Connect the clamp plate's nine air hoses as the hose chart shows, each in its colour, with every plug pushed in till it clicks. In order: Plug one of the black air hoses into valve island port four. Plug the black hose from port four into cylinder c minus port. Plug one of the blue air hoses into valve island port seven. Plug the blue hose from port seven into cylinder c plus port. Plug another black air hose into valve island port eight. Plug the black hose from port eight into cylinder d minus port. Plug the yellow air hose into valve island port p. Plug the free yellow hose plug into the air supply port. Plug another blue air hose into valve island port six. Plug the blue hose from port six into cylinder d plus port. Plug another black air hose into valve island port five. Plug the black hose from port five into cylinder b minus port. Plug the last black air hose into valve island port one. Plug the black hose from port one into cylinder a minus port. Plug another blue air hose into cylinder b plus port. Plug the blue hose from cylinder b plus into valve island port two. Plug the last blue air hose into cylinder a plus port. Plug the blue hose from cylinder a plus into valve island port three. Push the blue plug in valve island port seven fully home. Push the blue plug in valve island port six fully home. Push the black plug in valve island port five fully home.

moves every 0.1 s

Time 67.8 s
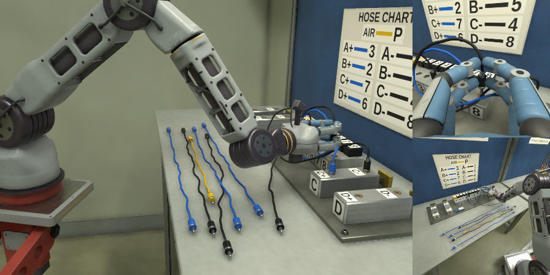C518 R576569468583502555555497417001t518492648i518509647m482513646r482488646e464495448

R513513511t500509496i500488495m500493497r500506498
hold
R501500501
hold
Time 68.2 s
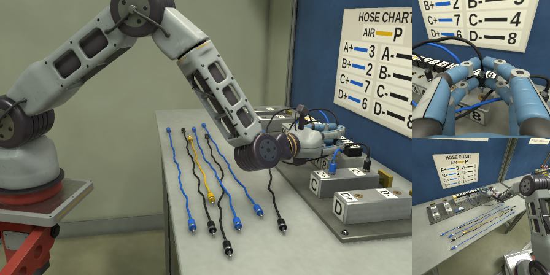C518 R578571470584502555555497416001t518492648i518509648m482513646r482488646e467498450

hold
hold
hold
R500500500
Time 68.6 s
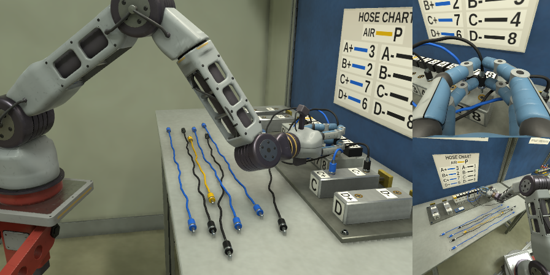C518 R578571470584502555555497416001t518492648i518509648m482513646r482488646e467498450

hold
R499502499499500500500
R498504499498500501500
R498505499498500502500
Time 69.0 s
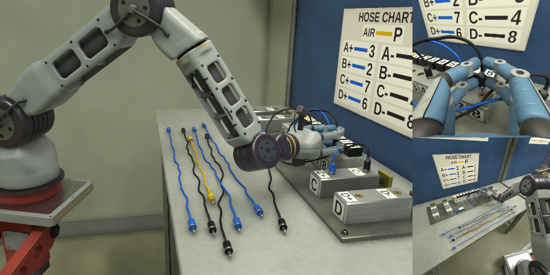C518 R577572470584504555555496416001t518492648i518510648m482513646r482488646e467498450

R499505499
R501505500
R501504501
R501503501
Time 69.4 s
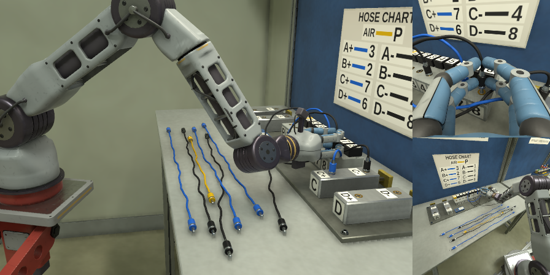C518 R578574470584505554555495416001t518492648i518510648m482513646r482488646e467498449

R500504500
hold
hold
R500501500
hold
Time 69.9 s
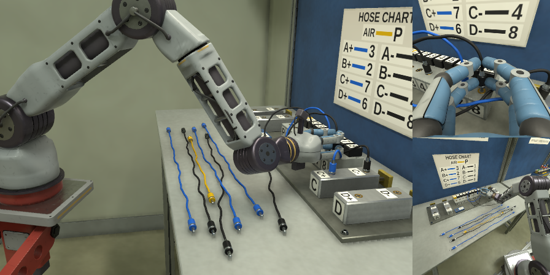C518 R578575470584505554555495416001t518492648i518510648m482513646r482488646e468499449

hold
R500502500
R500503500
R500506500
R499507500
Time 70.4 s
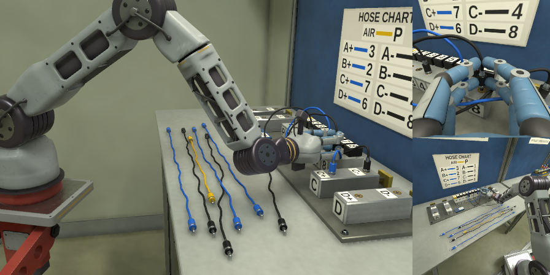C518 R577576470584504554555495416001t518492648i518510648m482513646r482488646e468499449

R499507500
R500504500
hold
Rm500493498
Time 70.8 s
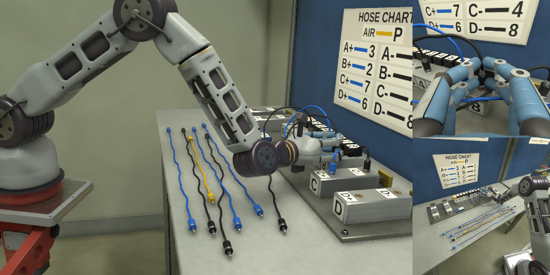C518 R577577470584504554555495416001t518492648i518510648m482513646r482489646e468500449

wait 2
R500504500
R500506500
R500509500
R500511501
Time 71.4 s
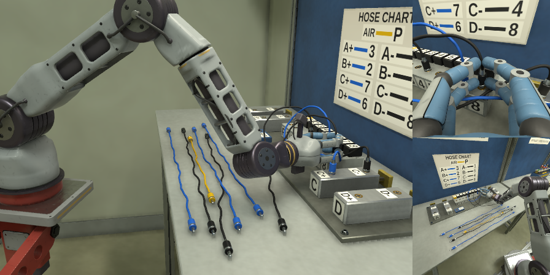C518 R577577469584504554555495416001t518492648i518510648m482513646r482489646e469500449

R500511501
R500510501
R500508501
hold
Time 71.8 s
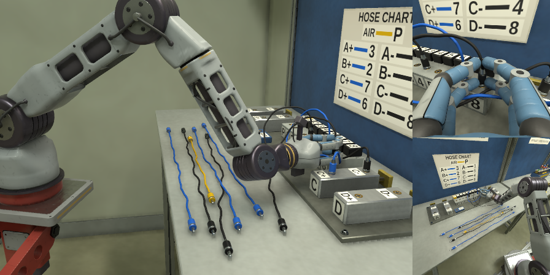C518 R577578469584504554555495416001t518492648i518510648m482513646r482489646e469501449

hold
hold
hold
hold
R500504501
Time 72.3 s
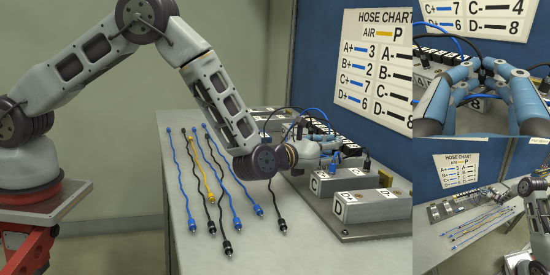C518 R577578469584504554555495416001t518492648i518510648m482513646r482489646e469501449

R500501501t500506497i500491496m500495498r500503499
R500501501t500498498i500500498m500500499r500498500
R498500499t500491499i500507499m500504501r500494501
R487497492t500490499i500508499m500505501r500493501
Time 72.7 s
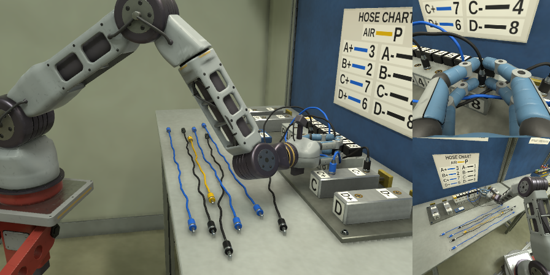C518 R577578469584505554555495416005t518490646i518511646m482514646r482487646e469500449

R474490483i500508500r500493501
R463478475i500504500m500503500r500497500
R458469470500499500500r500499500
R459464464496495501500m500501500
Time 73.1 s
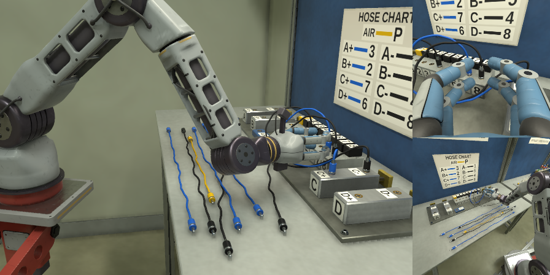C518 R563570460584505554555496416020t518482646i518518646m482518647r482482646e459490444

R464465460491489502500m500499500
R471473456484483505500m500499500
R478484455477480508500
R484493457472480510500
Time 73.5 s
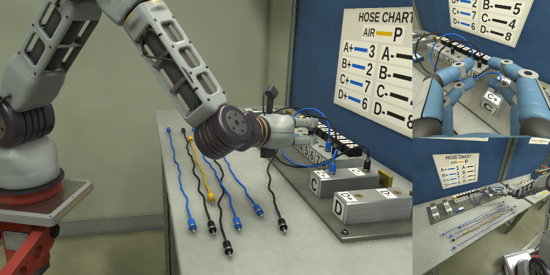C518 R550560443570523568571484432020t518482646i518518646m482518647r482482646e446482435

R488499461470481512500
R490504466470484513500
R490507469470486514500
R491510472469487514500
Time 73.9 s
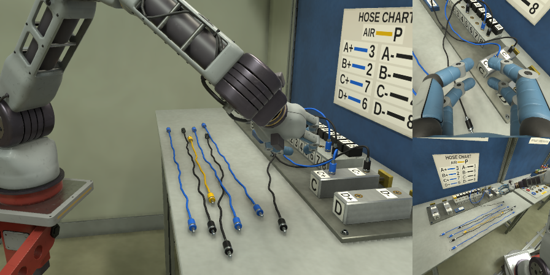C518 R544562428546562564588475461020t518482646i518518646m482518647r482482646e444481432

R492512474468489515500
R492515475468490515500
R492518475468491516500
R491524475469491517500
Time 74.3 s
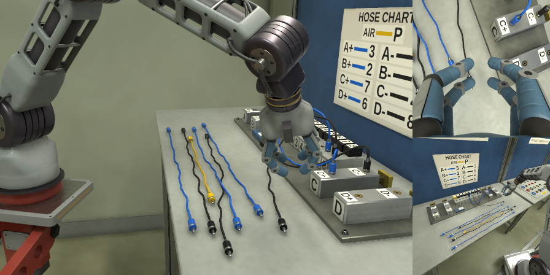C518 R539569416521592534597483485020t518482646i518518646m482518647r482482646e447482436

R492527476470492516500
R493529480476494513500
R495527486484496509500
R497517492492498505500
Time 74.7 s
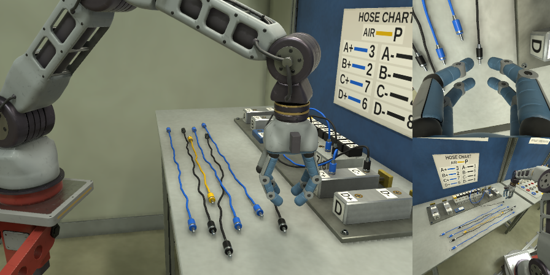C518 R536581406501600502600499497020t518482646i518518646m482518647r482482646e453486440

hold
R500501500
hold
hold
hold
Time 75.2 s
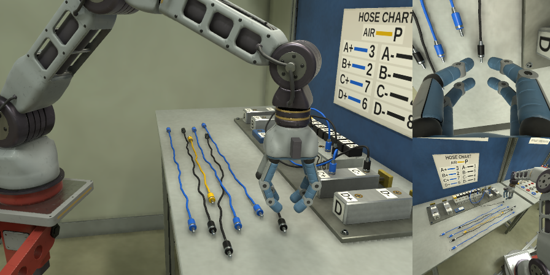C518 R535582405500600500600500498020t518482646i518518646m482518647r482482646e454487440

R501508510501500500500
R501516519
R501524524501500500500
R501526521
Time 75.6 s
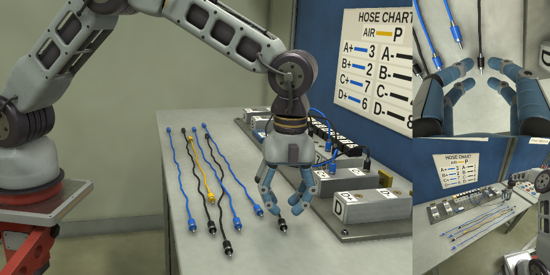C518 R536588412500600501600500498020t518482646i518518646m482518647r482482646e455487442

R500526513501500500500
R500522505
R500514501
hold
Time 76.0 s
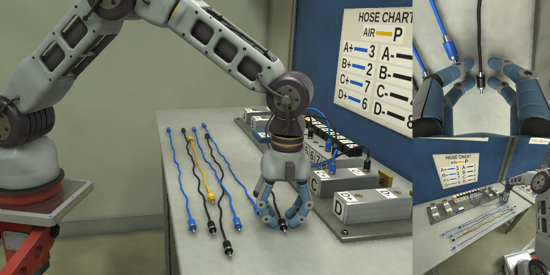C518 R536597415500600502600500498020t518482646i518518646m482517646r482482646e458490442

Rt500501500i500499500m500499500r500501500
Rt500504500i500495500m500496500r500504500
hold
Rt500504500i500495500m500496500
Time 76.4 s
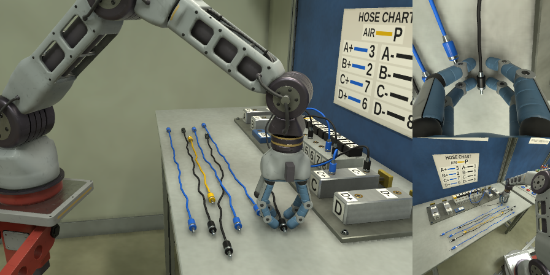C518 R536597415500600501600500498013t518485646i518514647m482515646r482485646e458490442

Rt500504500i500495500m500496500r500504500
Rt500504500i500495500m500496500
Rt500504500i500495500m500501500r500499500
Rt500504500i500495500m500501500
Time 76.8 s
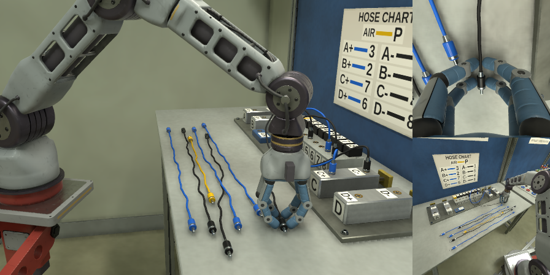C518 R536597415500600501600500498003t518490646i518509647m482514647r482485646e458490443

Rt500504500i500495500
Rt500505500i500494499
Ri500494499
Rt500502499i500496499m500498500r500501500
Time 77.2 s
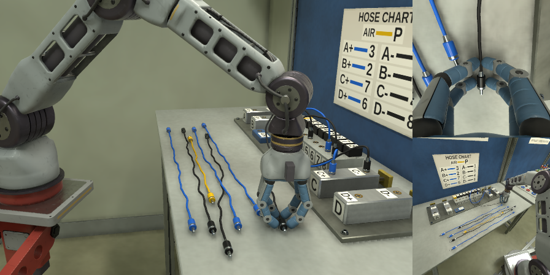C518 R536597415500600502600500498001t518491648i518508648m482515647r482484646e458489442

Rt500507497i500489495m500491497r500508498
Rt500511494i500483492m500485494r500514495
Rt500514493i500480490m500483492r500516493
Rm500484493
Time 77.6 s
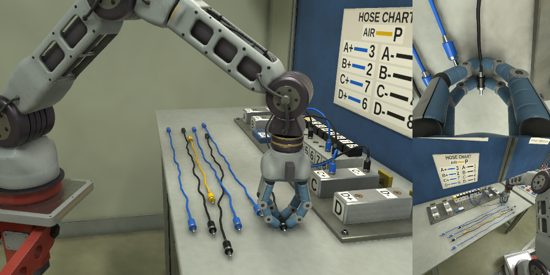C518 R536597415500600502600500498001t518491647i518508647m482512646r482486646e458490442

Rr500515494
R500497500
R502484500501501500500
R506470499504504497500
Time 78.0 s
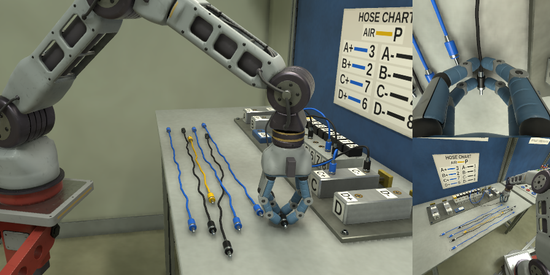C518 R537593415501600503600499496001t518491647i518508647m482512646r482486646e457489443

R511459497513510490500
R515459496521515485500
R519462495526517483500
R524470496527516483500
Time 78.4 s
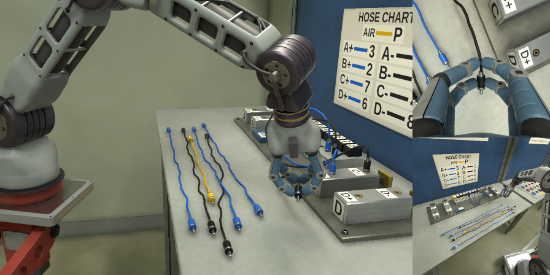C518 R544577415524593529595484473001t518491647i518508647m482512646r482487646e451485437

R527476495528516483500
R530483496529515483500
R531488496529515483500
R533491496529515482500
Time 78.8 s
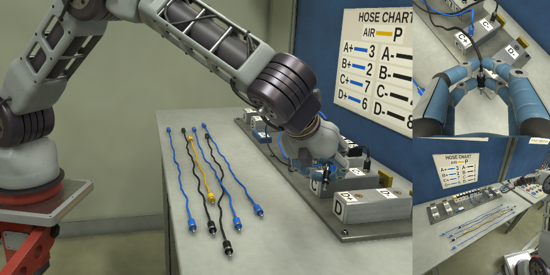C518 R558569414552567553582479446000t518491647i518508647m482512646r482487646e451490428

R535492496529515482500
R537494497528516482500
R540495499528516482500
R544499502527516482500
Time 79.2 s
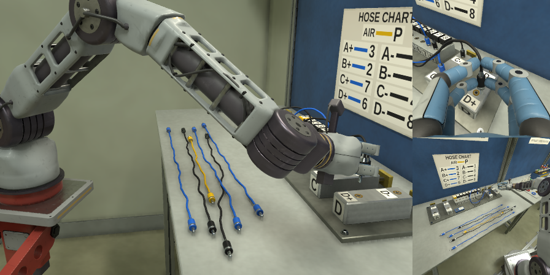C518 R574565414577528558563488423000t518491647i518507647m482512646r482487646e456499422

R550506508525515483500
R548513514519512486500
R537519514511507492500
R523518511
